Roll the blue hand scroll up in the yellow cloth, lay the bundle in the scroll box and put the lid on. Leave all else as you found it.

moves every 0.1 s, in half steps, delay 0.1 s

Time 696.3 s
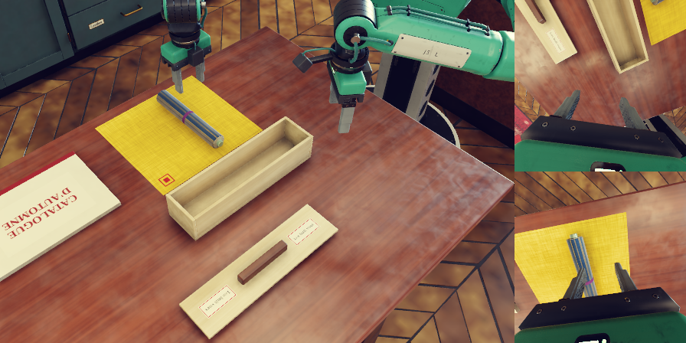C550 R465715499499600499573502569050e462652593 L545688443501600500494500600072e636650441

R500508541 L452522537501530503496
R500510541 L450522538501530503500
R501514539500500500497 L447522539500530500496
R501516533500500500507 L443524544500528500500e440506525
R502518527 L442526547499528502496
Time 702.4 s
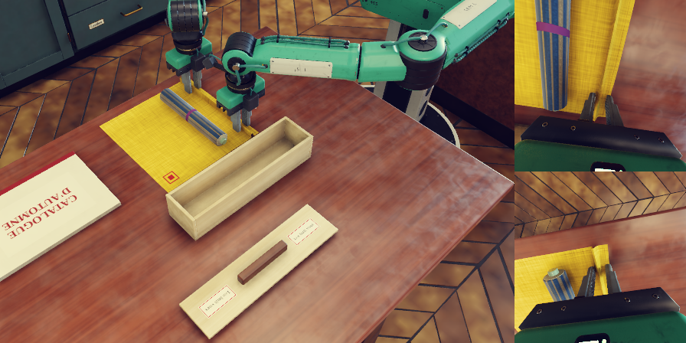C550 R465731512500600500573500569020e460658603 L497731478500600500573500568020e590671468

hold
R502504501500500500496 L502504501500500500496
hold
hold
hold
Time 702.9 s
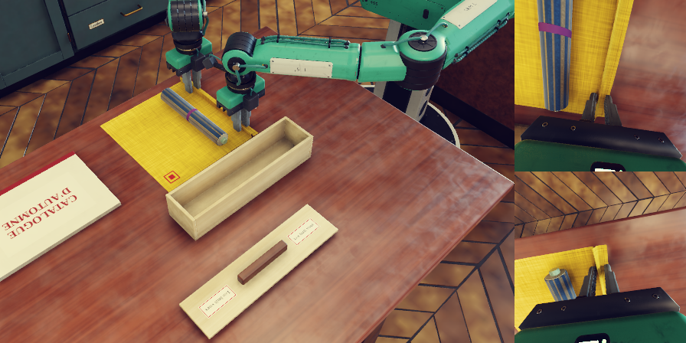C550 R465731512500600500573500569016e460658603 L497731478500600500573500568016e590671468

R502504501500500500495 L503504499500500500496
hold
hold
hold
R501504503500500500497 L504504502500500500497
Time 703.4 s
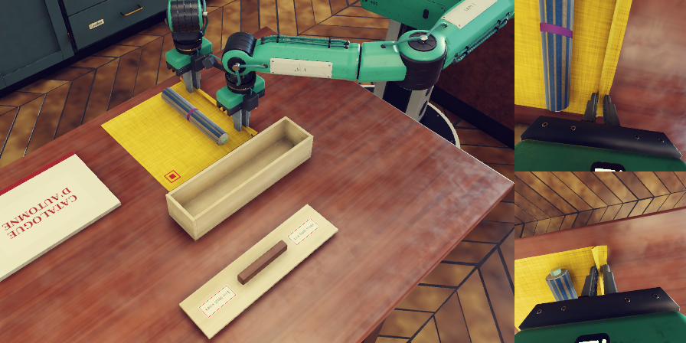C550 R465731512500600499573500569007e460658603 L497731478500600500573500568009e590671468

L504504502500500500505
L503504499500500500490
L503504499
R504504502500500500497 L503504499501500498505
hold
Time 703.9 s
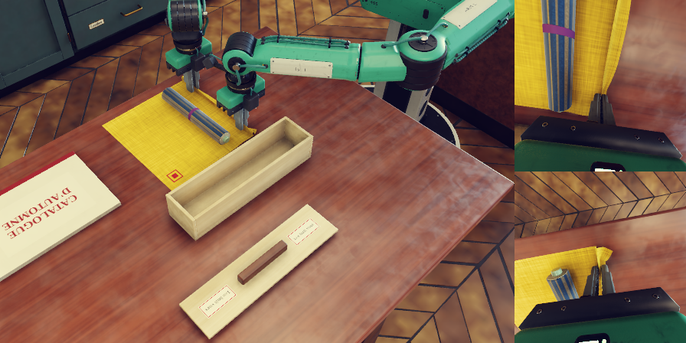C550 R465731512500600499573501569002e460658604 L497731478500600500573500568003e590672468

R502504501500500500505 L502504501500500500500
hold
R504504502502500501495 L504504500500500500495
hold
R502504501500500500500
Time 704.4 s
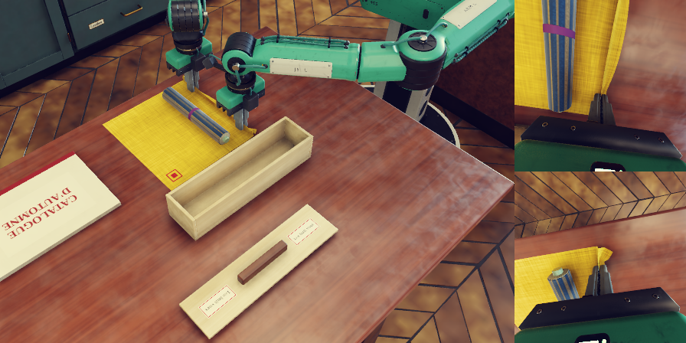C550 R465731512500600500573500569002e460658603 L497731478500600500573500568002e590672468

hold
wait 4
R505496504 L504498502
R506492507 L506492502
R508488508 L510488506
R511488509 L513488510
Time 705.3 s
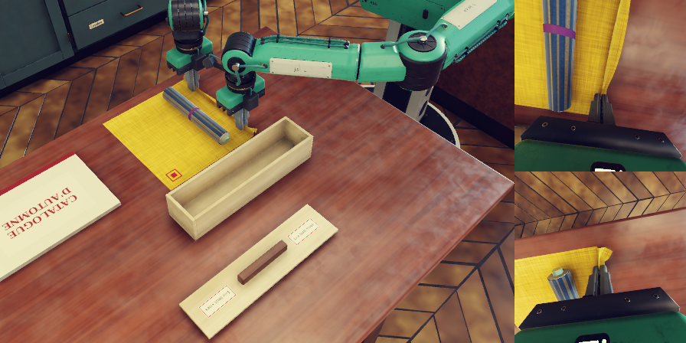C550 R465731513500600499573500569002e460657605 L498730478500600500573500568002e591671467

R514492512 L514494512
R516496513 L514498512
R517498516 L516498513
R519498517 L520498515
R519498517 L521498517
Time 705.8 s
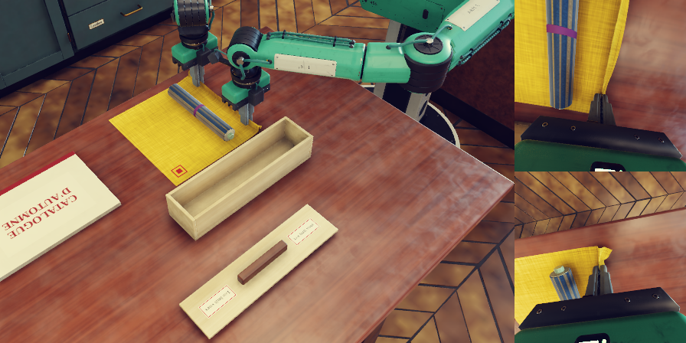C550 R469730517500600499573501569002e460657608 L502730482500600500573500568002e594671465

R519498517 L521498517e510498491
R519498517 L519498517e508496492
R519498517 L519498517
R517498516 L518498514
R516498513 L517496511
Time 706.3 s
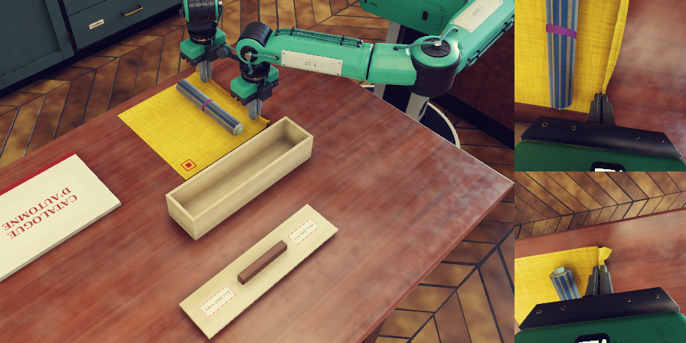C550 R474730521500600499573501569002e460658612 L506730486500600500573500568002e596671462

R514500512 L513498510
R513500510 L511498511
R508498506 L508498508
R507496505
R504494502 L504496502
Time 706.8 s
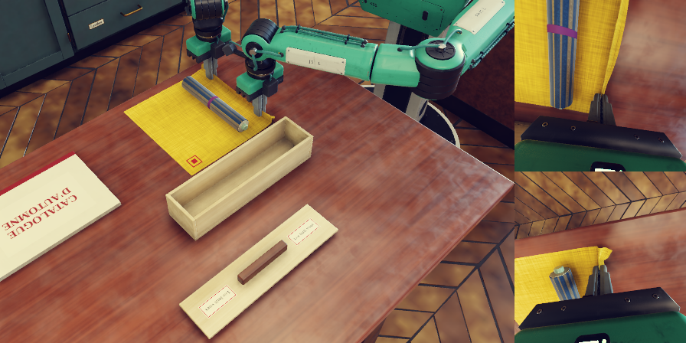C550 R476730523500600500573500569002e460658614 L508730488500600500573500568002e598671461

R502494501 L502494501
R500492500 L503490499
R500488500e500490494 L503488499
R501484498 L501486498
R501482498 L499484497
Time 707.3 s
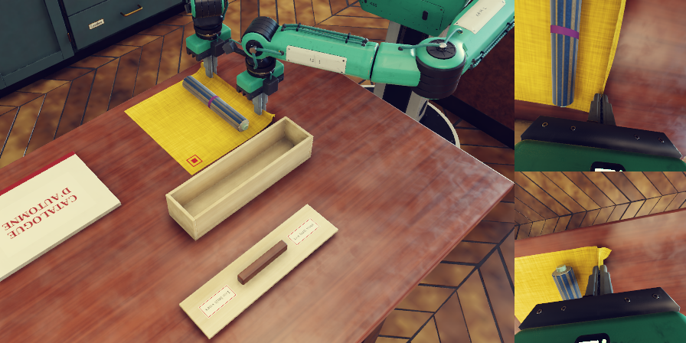C550 R476728523500600499573500569002e460657614 L508727488500600500573500568002e598670461

R499482497 L499482497
R497480497 L497480497
R496478494 L496480494
R494478493 L494480493
R492480492 L492480492
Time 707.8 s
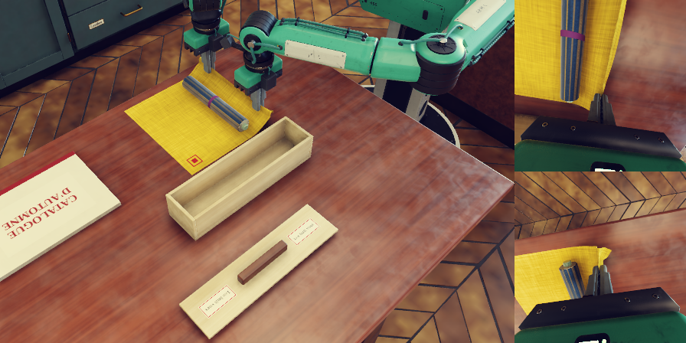C550 R475723522500600499573500569002e460655613 L507723487501600500573500568002e596667462

R491482490 L493480491
R491482490 L492482488
R489484489 L490484487
R488486487 L488486487
R488488487 L488488487
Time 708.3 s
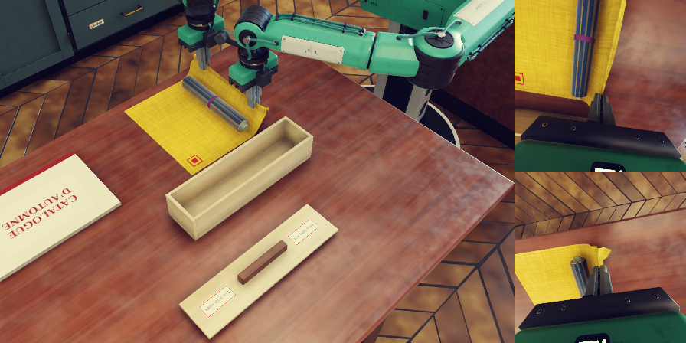C550 R472719519500600500573500569002e460654611 L504719484501600500573500568002e594665463

R486490486 L488490487
R486490486 L486492486
R486492486 L486494486
R486496486 L486494486
R486498486 L486496486
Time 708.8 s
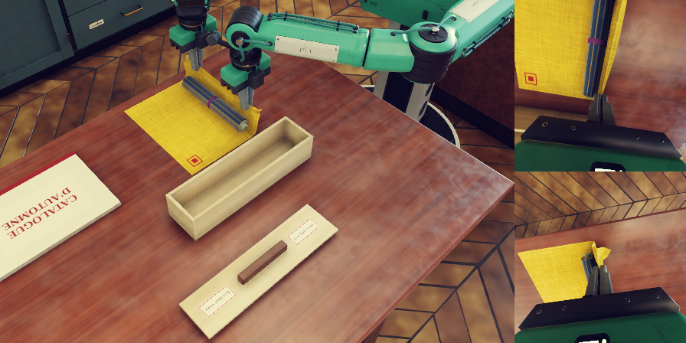C550 R467717515500600500573500569002e460654607 L499717479501600500573499568002e591664466

R486498486 L485498485
R485498485 L485500485
R485500485 L486502486
R486502486 L488502487
R486504486 L488502487
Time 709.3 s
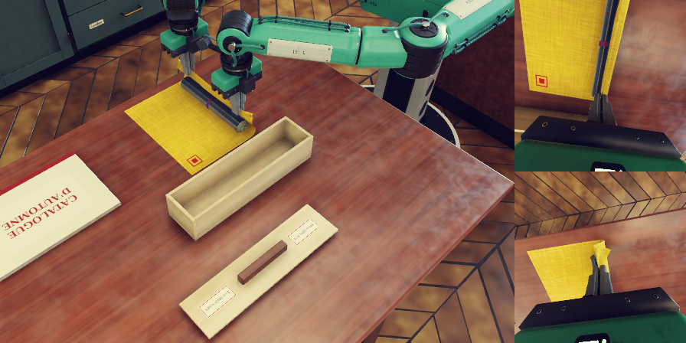C550 R463717510500600500573500569002e460654603 L495717475501600500573499568002e588664470

R487504488 L488504487
R489504489 L489506489
R491506490e501498481 L490506492
R493506491 L495506491
R495504491 L497506492
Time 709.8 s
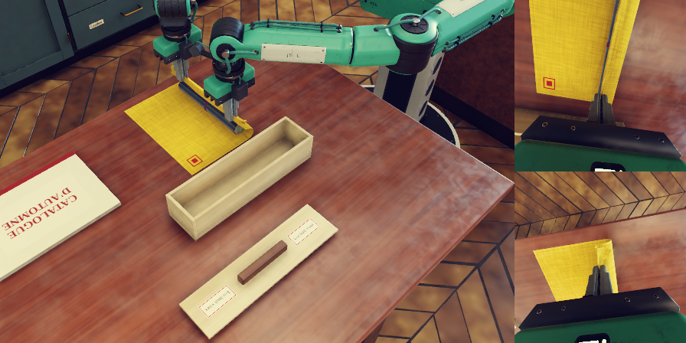C550 R459720507500600500573500569002e461654600 L491719472501600500573499568002e584665474

R496502494 L498504495
R497502497 L499502497
L501500498
hold
hold
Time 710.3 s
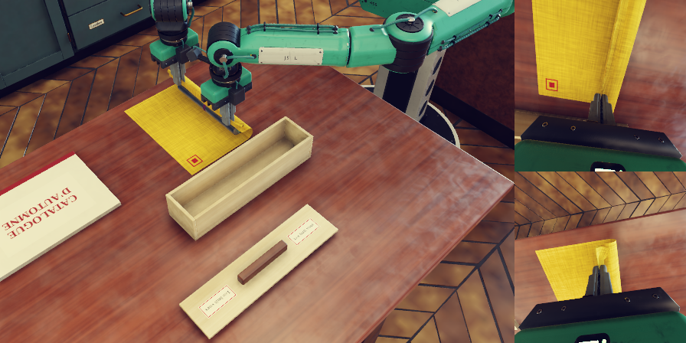C550 R458721506500600500573500569002e461654599 L490721471501600500573500568002e583666476

hold
hold
R499498497500500500515 L501498498500500500515
R497498497500500500510 L499498497500500500510
R497498497 L497498497
R498496495500500500516 L498498495499500502506
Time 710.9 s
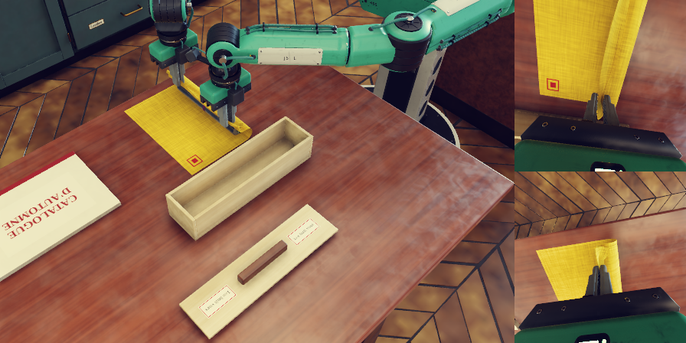C550 R457721505500600500573500569002e461654598 L489721470501600500573499568012e582666477

R498496495 L499498497
R500496496500500500511 L499498497500500500512
R499498497 L497498497
R497498497 L499496497
L502496496
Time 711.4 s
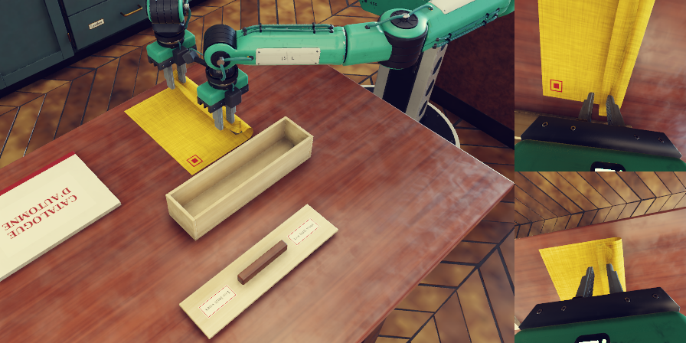C550 R456721504500600500573500569024e461655596 L487721469500600500573500568024e580666479

hold
L504498502
hold
hold
hold
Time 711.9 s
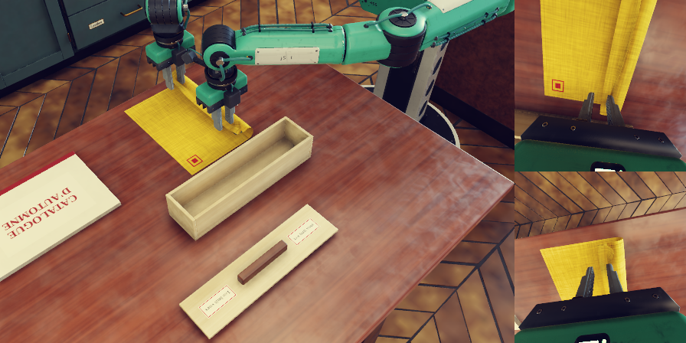C550 R456721504500600500573500569024e461655596 L487721468500600500573500568024e580666480

hold
L506498502
hold
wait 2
R502494501 L504496502
R504492502 L506492502
